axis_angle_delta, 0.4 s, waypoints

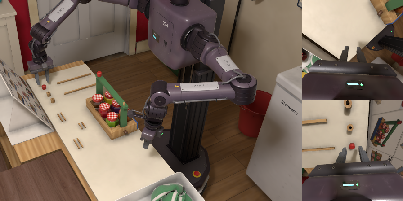R 587 -335 62, 0 0 -100, 100 1 0, 38. L 393 334 139, 1 -18 -98, -76 -64 11, 26. Base. Camera 1030 1237 1280, -44 -63 -64, -85 53 7

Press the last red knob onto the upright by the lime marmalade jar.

right position: -0.2 -0.2 -2.0
left position: 0.0 0.0 0.0
base: 0.0 0.0 0.0
